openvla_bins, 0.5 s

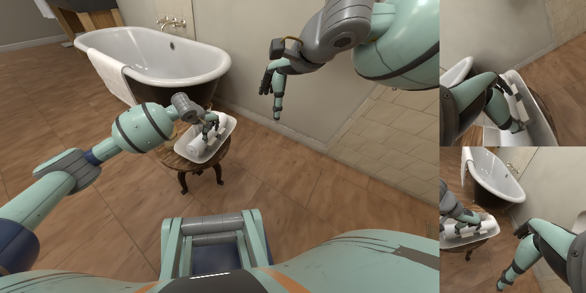R 137 -122 404, 0 64 77, -10 -76 64, 96, tips 15 -12 123, 21 106 124, 4 106 125, -13 107 122. L -36 -51 618, 0 64 77, -50 67 -55, 44, tips 15 -7 124, 15 -87 126, 6 -44 74, -10 -40 66. Camera 1002, 0 -64 -77

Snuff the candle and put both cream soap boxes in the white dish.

128 128 128 128 128 128 255 128 128 128 128 128 128 128 128 128 128 128 128 104 120 54 128 128 128 165 128 137 128 128 119 128 128 128 128 128 128 128
